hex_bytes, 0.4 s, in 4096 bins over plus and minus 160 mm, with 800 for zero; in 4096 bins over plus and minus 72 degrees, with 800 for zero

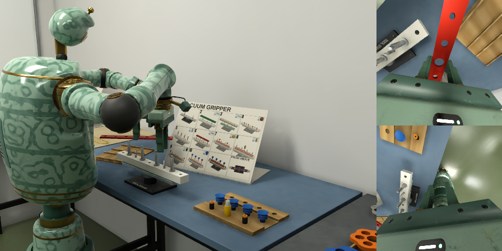R -83 356 1232, 0 100 0, -26 0 -97, 28. L -223 443 1706, -1 100 0, 5 0 100, 35. Base. Camera 586, 0 23 97, 100 1 0

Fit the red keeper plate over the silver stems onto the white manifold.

800800800800800800BF3800800800800800800FF3770B10679
